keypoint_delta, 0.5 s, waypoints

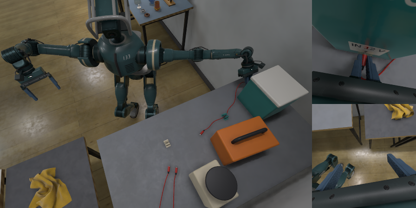R -610 649 442, 23 90 -36, -84 0 -54, 110. L 550 869 596, 24 79 -56, -91 0 -41, 11. Base. Camera 1745, -6 88 48, 100 6 0

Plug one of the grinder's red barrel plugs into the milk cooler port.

R501500499499500501499500501 L498501504512498504492498495 B500500500
